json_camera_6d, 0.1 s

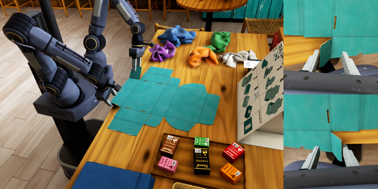R -149 23 1175, 22 51 83, -33 84 -43, 50. L -32 -155 1382, -5 94 34, -39 30 -87, 50. Base. Camera 808, -9 -77 -63
{"right": {"position": [-0.149, 0.023, 1.175], "rotation": [0.918, 0.184, -0.352, -0.332, 0.841, -0.426], "gripper": 0.050}, "left": {"position": [-0.032, -0.155, 1.382], "rotation": [0.918, 0.182, -0.352, -0.393, 0.298, -0.870], "gripper": 0.050}, "base": [0.000, 0.000, 0.000]}

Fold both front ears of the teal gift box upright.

{"right": {"position": [-0.139, 0.001, 1.185], "rotation": [0.918, 0.185, -0.352, -0.334, 0.839, -0.430], "gripper": 0.050}, "left": {"position": [-0.043, -0.149, 1.359], "rotation": [0.918, 0.183, -0.351, -0.392, 0.302, -0.869], "gripper": 0.050}, "base": [0.000, 0.000, 0.000]}
